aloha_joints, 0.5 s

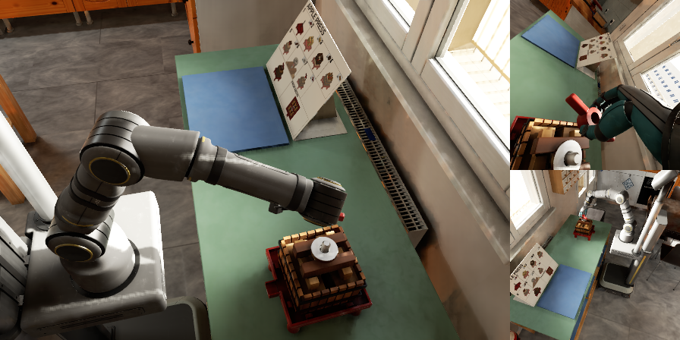R joints 12 22 -6 89 44 65 -96, 520 -30 287, 3 0 -100, 50 86 2, 28, tips 13 19 105, 18 59 105, 4 60 105. Torso joints 586. Base. Camera 290 -447 987, 14 61 -78, 98 -22 1
[0.214, 0.389, -0.111, 1.562, 0.768, 1.137, -1.684, 0.35, 0.013, 0.019, 0.105, 0.018, 0.059, 0.105, 0.004, 0.060, 0.105, 0.586, 0.000, 0.000, 0.000]

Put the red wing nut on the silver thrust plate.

[0.331, 0.624, -0.092, 1.242, 0.706, 1.432, -1.941, 0.17, 0.014, 0.037, 0.100, 0.017, 0.049, 0.102, 0.004, 0.052, 0.103, 0.586, 0.000, 0.000, 0.000]
